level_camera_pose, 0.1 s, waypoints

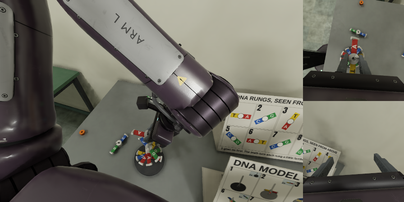R 797 165 37, 8 20 98, 90 -43 1, 110. L -10 377 196, -44 89 12, 26 0 97, 27. Base. Head 26 47. Camera 621, 0 73 68, 100 0 0
R699541259508520598590457501110 L498594299456589512526500597027 B500500500 E500500

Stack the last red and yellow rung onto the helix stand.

R699541259507520598590457502110 L497596299456589512527500596000 E496500
